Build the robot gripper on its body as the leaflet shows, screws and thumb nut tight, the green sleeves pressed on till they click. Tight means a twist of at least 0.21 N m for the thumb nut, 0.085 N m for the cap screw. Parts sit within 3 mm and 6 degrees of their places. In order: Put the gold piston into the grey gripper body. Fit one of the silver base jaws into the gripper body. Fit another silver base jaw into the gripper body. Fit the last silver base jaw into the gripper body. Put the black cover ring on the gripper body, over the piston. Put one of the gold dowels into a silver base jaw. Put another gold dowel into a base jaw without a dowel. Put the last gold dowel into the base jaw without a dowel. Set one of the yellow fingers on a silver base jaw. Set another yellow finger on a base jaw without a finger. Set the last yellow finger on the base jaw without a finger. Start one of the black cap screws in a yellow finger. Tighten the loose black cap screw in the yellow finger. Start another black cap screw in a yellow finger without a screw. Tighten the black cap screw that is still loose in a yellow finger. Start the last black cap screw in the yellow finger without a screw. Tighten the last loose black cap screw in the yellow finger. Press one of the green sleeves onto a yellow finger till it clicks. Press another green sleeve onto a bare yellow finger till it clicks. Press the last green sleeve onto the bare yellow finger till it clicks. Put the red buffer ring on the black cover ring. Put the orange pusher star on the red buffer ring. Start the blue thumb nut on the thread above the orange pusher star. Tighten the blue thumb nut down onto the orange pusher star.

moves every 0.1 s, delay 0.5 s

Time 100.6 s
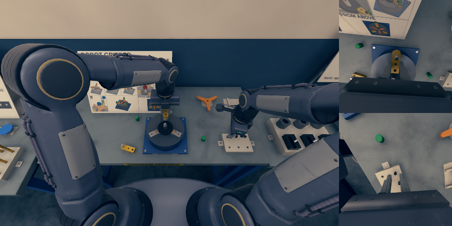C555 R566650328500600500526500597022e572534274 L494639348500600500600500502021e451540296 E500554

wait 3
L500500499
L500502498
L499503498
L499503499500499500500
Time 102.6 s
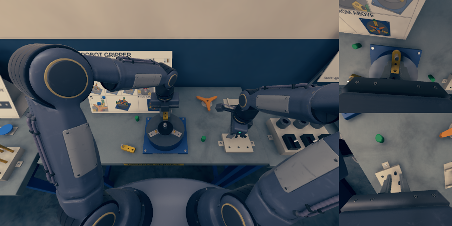C555 R566650328500600500526500597022e572534274 L494643348500600500600500503021e452541298 E500554

L499500499500500500509
hold
hold
hold
hold
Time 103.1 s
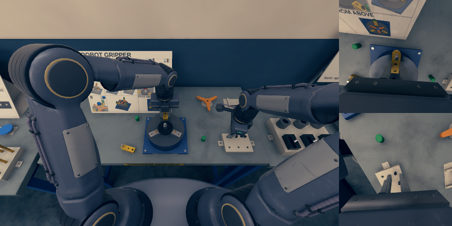C555 R566650328500600500526500597022e572534274 L494643348500600500600500503021e451541298 E500554

L500490499501501500500
L499475498
L493466493500509500508
L483468485499522500500
L475481479500533500500
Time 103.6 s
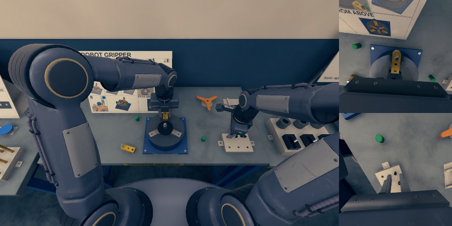C555 R566650328500600500526500597022e572534274 L494643348500600500600500503030e451541298 E500554

L471497475500539500500
L471509474500539500500
L470513474500540500500
L470514474500541500500
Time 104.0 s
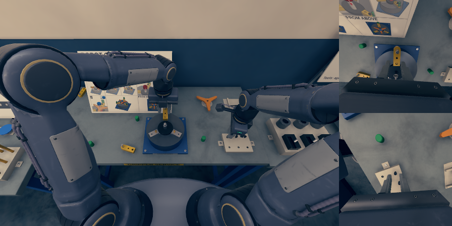C555 R566650328500600500526500597022e572534274 L492633346500600500600500493030e448539293 E500554

L470514474500541501500
L470514474500541501500
L470514474500541500500
L470514474499541500500
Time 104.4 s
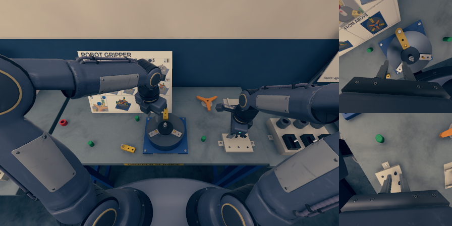C555 R566650328500600500526500597022e572534274 L480633336500600501581500441038e436536285 E500554

L470514474500540501500
L475515477500535500500
L482518483500526500500
L489517490500516500500
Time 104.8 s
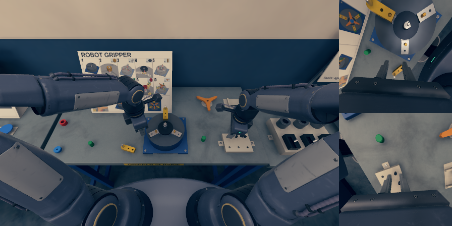C555 R566650328500600500526500597022e572534274 L468639325500600501533500406038e427535277 E500554

L495511496
hold
L500501499
hold
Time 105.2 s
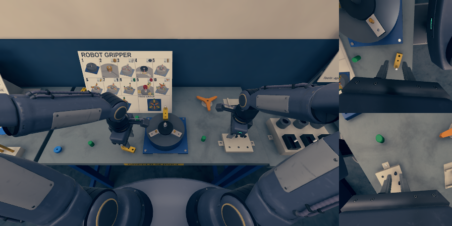C555 R566650328500600500526500597022e572534274 L456645316501600500480500402038e422535269 E500554

hold
hold
hold
hold
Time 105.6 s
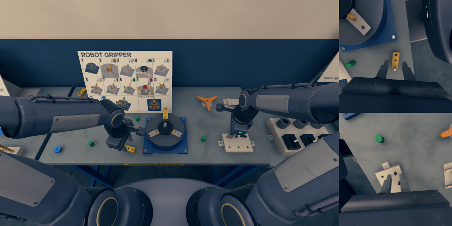C555 R566650328500600500526500597022e572534274 L454650314500600500471500404038e421535270 E500554

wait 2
L500508499
L500516499
L500520499
L500518499500501501500
L500516499
L500513499
L500507499
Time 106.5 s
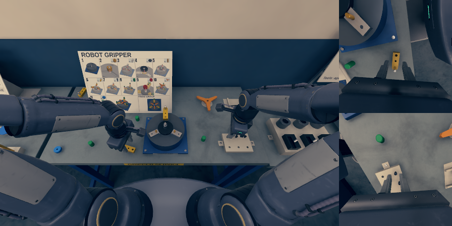C555 R566650328500600500526500597022e572534274 L455652314500600500471500404038e422535271 E500554

hold
hold
L500499499500500500462
hold
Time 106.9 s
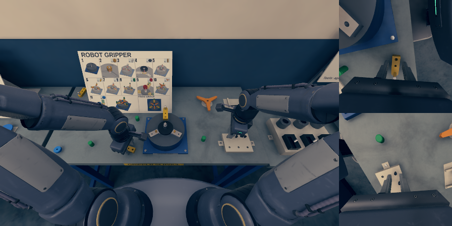C555 R566650328500600500526500597022e572534274 L455660314500600500470500405038e423537280 E500554

hold
hold
hold
hold
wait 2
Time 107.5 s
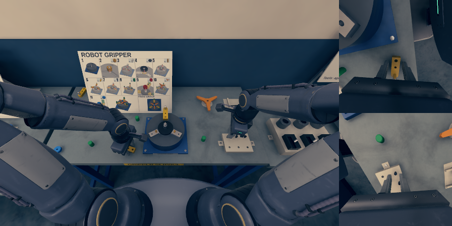C555 R566650328500600500526500597022e572534274 L455661314500600500470500405038e424538282 E500554

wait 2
L500485499500499500500
L502469500500497500500
L510458503500490499500
L520457507500482499500
L531463512500473500500
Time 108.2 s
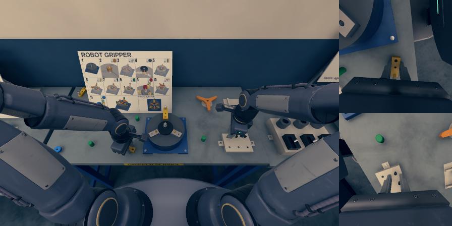C555 R566650328500600500526500597022e572534274 L455661314500600500470500405021e424538282 E500554

L539473515500466500500
L542481517500463500500
L541485516500463500500
L531496511500472500500
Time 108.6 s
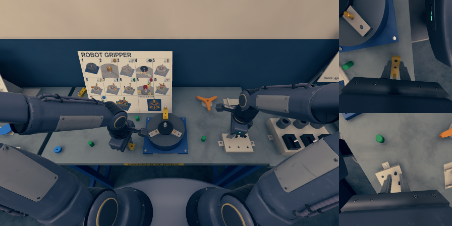C555 R566650328500600500526500597022e572534274 L456650315500600500477500403021e422535272 E500554

L521504507500481499500
L510507504500490499500
L503505501
L500502499
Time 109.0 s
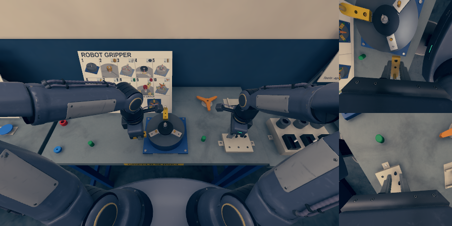C555 R566650328500600500526500597022e572534274 L471637321500600500523500403021e427534274 E500554

hold
hold
L500501499
L500503499
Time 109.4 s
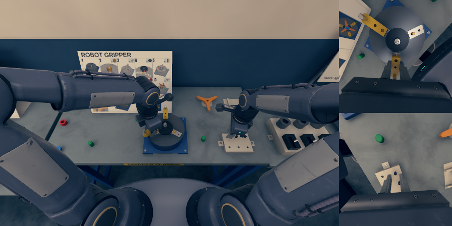C555 R566650328500600500526500597022e572534274 L481638325500600500551500414021e433535282 E500554

L499504499
L499503500
L500502499
L500502499
L499503499
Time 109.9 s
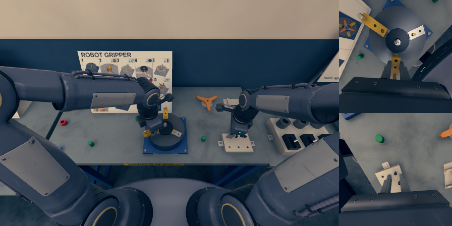C555 R566650328500600500526500597022e572534274 L481639325500600500551500414021e433535282 E500554

L499504499
L500504499
L500504499
L500503499
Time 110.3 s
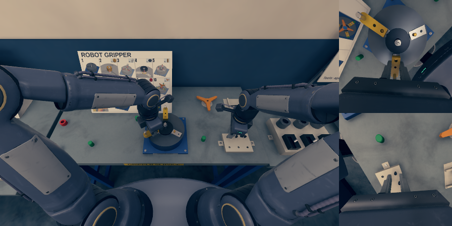C555 R566650328500600500526500597022e572534274 L481640325500600500551500414021e433536283 E500554

hold
L499500499
hold
hold
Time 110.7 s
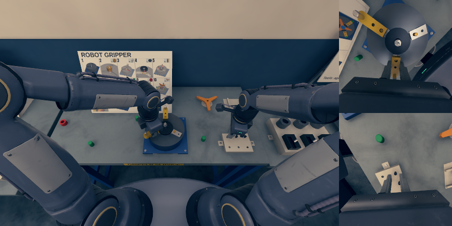C555 R566650328500600500526500597022e572534274 L481642325500600500551500414021e434536284 E500554

hold
L500500499500500500510
L500500499500500500509
hold
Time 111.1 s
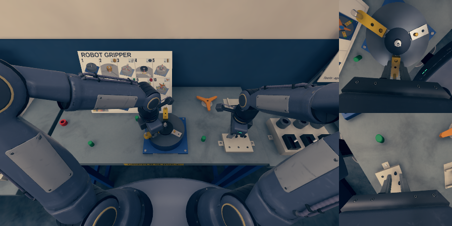C555 R566650328500600500526500597022e572534274 L481643325500600500551500414021e434536285 E500554

hold
hold
hold
L499491499
L498476500501499500500
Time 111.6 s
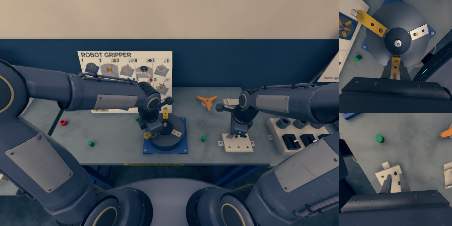C555 R566650328500600500526500597022e572534274 L481643325500600500551500414021e434536285 E500554

L490466504501498499500
L476464510501496498500
L463474516501493498508
L454487520502491497500
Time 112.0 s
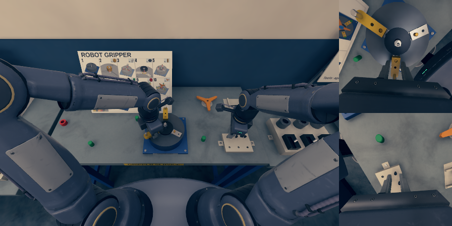C555 R566650328500600500526500597022e572534274 L481643325500600500551500414030e434536285 E500554

L450499522502490497500
L450504522503490497500
L449505523503490498500
L450505522503490498500
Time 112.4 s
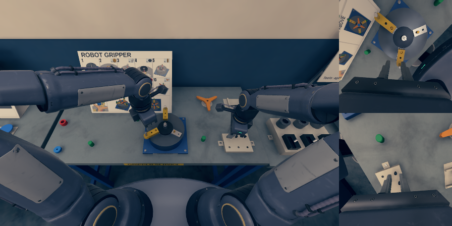C555 R566650328500600500526500597022e572534274 L474629328502600501555500417030e429534276 E500554

L449506523503490498500
L449506522503490497500
L450506523504490498500
L450506523504490498500
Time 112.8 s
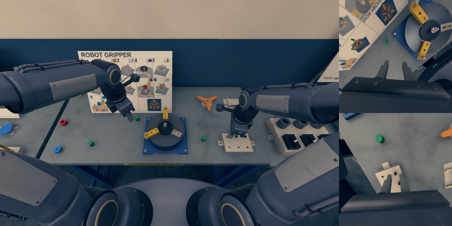C555 R566650328500600500526500597022e572534274 L454629337506600505567500425038e423535271 E500554

L450506523503490498500
L449505523503490498500
L450505522504491498500
L450505522504490499500
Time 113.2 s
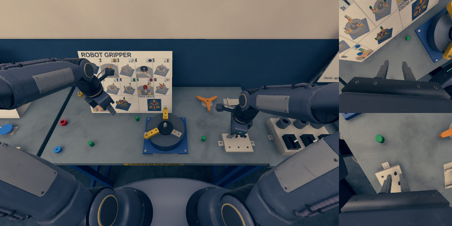C555 R566650328500600500526500597022e572534274 L432632347509599510577499436038e420536272 E500554

L451505523504490499500
L452506525504490499500
L454506531505490498500
L461506537505489498500
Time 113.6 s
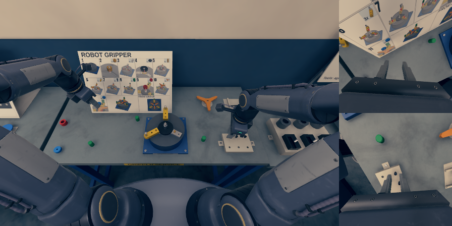C555 R566650328500600500526500597022e572534274 L411634357510598516585499448038e417539279 E500554

L468505544504489499500
L477505549504490500500
L483506552505490500500
L487508551505490499500
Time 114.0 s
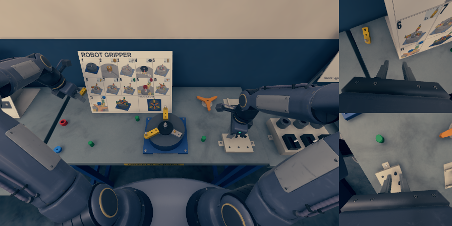C555 R566650328500600500526500597022e572534274 L390637368510597522592500461038e411546287 E500554

L491512541504492499500
L496519523502496500500
L499518509501498501500
L501512502
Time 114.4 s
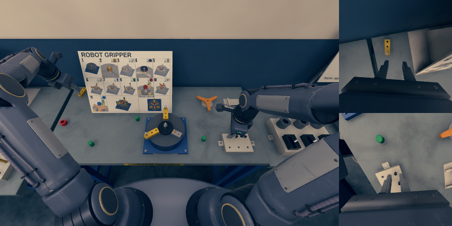C555 R566650328500600500526500597022e572534274 L377640387508595529597500475038e406559301 E500554

L501504500
L501501499
hold
hold
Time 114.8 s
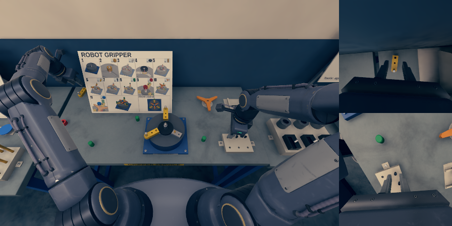C555 R566650328500600500526500597022e572534273 L373647401506594533599499484038e405574313 E500554

hold
hold
hold
L501498499
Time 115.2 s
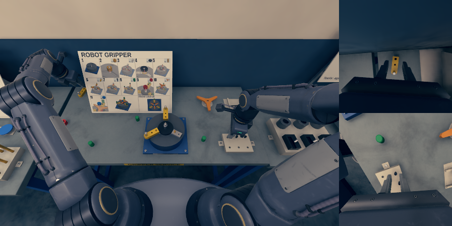C555 R566650328500600500526500597022e572534274 L373649402505594534599500484038e405575314 E500554

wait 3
L501507499500501500500
L500516499500502500500
L500520499500502500500
L500518499501502500500
L501515499
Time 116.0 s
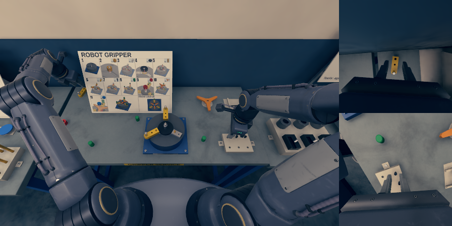C555 R566650328500600500526500597022e572534274 L373649402505594534599500484038e405575314 E500554

L501512499
L501507499
L500501499500500500500
hold
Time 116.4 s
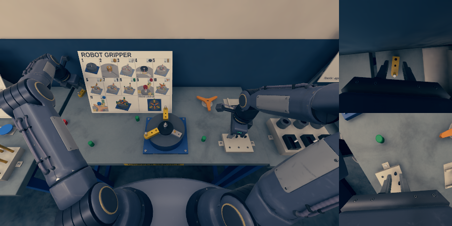C555 R566650328500600500526500597022e572534274 L373655402506594534598500482038e404578315 E500554

L501499499500500500462
L501499499
hold
hold
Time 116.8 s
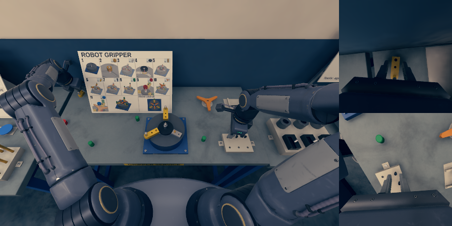C555 R566650328500600500526500597022e572534274 L373660402506594534598500481038e403580315 E500554

hold
hold
hold
hold
L502488491500498500500
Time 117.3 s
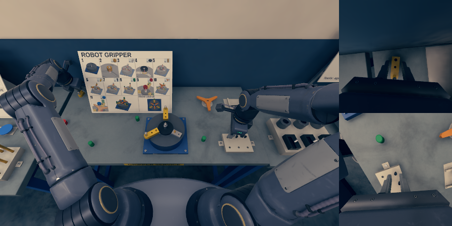C555 R566650328500600500526500597022e572534274 L373660402507594534598500481027e403580316 E500554

L503478480500496500500
L505477464500493500500
L508485451500491500500
L509489446500490500500
L509490446499489500500
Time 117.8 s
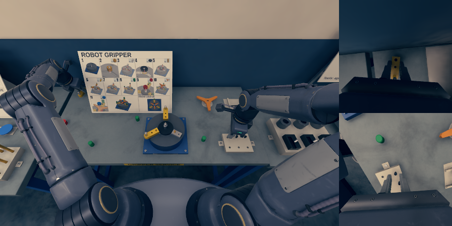C555 R566650328500600500526500597022e572534274 L373660402507594534598500481021e403580315 E500554

L511490445499488500500
L516490448499489499500
L526490453499488499500
L536489460499487500500
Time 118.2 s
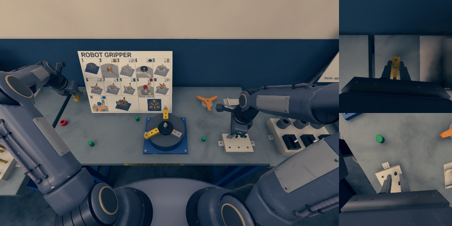C555 R566650328500600500526500597022e572534274 L375652386502594535600500493021e405563305 E500554

L544489470500488500500
L549489477500488500500
L551490482499488500500
L553490484499489500500
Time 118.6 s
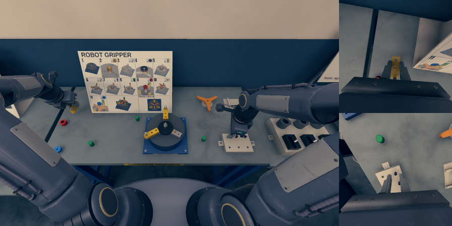C555 R566650328500600500526500597022e572534274 L381648364497594535600500510021e410547289 E500554

L552491486500489499500
L552490486500489499500
L552490486500489500500
L552490487500489500500e518495493
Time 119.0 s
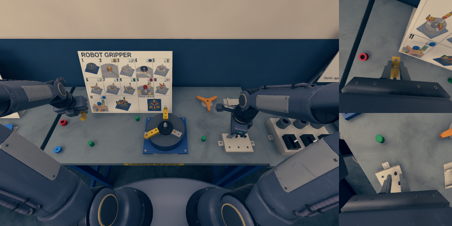C555 R566650328500600500526500597022e572534274 L400644352490594533596500528021e420537277 E500554

Re496499500 L553491487500488500500
L554490486500488499500
L553490486500489499500
L553490485500489499500
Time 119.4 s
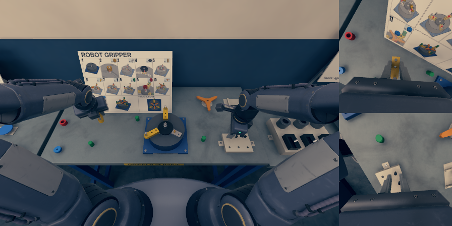C555 R566650328500600500526500597022e572534274 L422640346485594531591500542021e428533270 E500554

L552491486499489500500
L552491486499489500500
L553491486500489499500
L552491486500489499500
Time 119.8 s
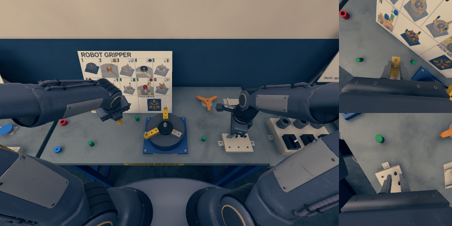C555 R566650328500600500526500597022e571534274 L444636341480594529582500557021e435531267 E500554

L552490486500489499500
L552490486500489500500
L553491485500489500500
L550493486500490499500
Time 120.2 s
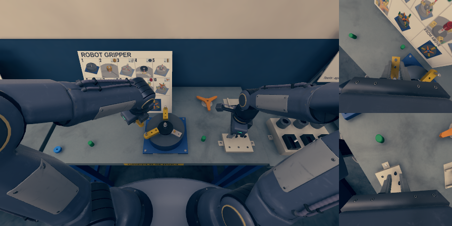C555 R566650328500600500526500597022e571534274 L467632335475594524572501570021e446530268 E500554

L542503488500491499500
L533514490500493500500
L518523495500496500500
L507524498
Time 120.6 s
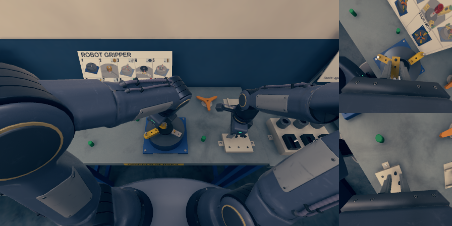C555 R566650328500600500526500597022e571534274 L489628330472594520559500581021e459531268 E500554

L501517499
L499509498
hold
L499500499
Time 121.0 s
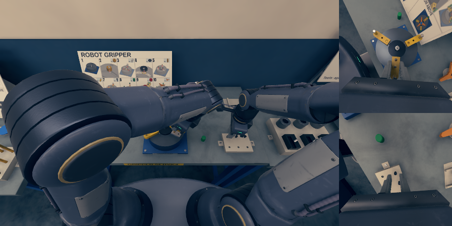C555 R565650328500600500526500597022e570534274 L506631326469594517549500587021e474534269 E500554

hold
hold
hold
hold
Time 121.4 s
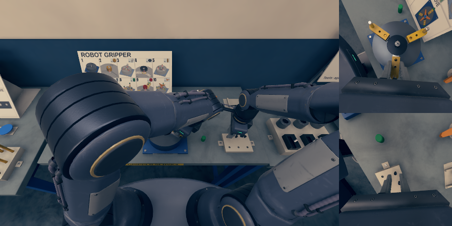C555 R565650328500600500526500597022e570534274 L507638325470594517548500587021e479536271 E500554

L498499499
hold
L498500500
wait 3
L499500498
L499502499
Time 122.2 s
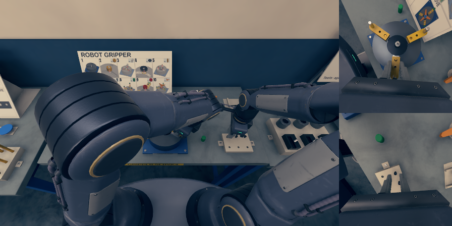C555 R565650328500600500526500597022e570534274 L507638325470594517548500587021e479536271 E500554

L499503499
L499503499
L499502499
L499502499
L499503499
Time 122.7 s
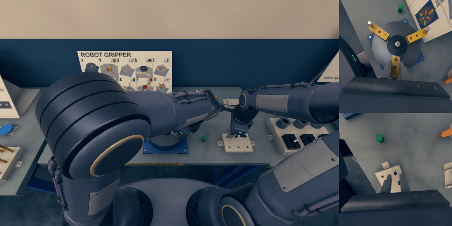C555 R565650328500600500526500597022e570534274 L506638325470594517549500587021e479536271 E500554

L499503499
L499504499
L499505499
L499504499
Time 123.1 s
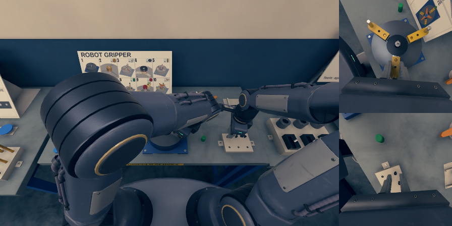C555 R565650328500600500526500597022e570534274 L506639326470594517548500587021e480537272 E500554

hold
hold
L499500499500500500510
L499500499500500500509
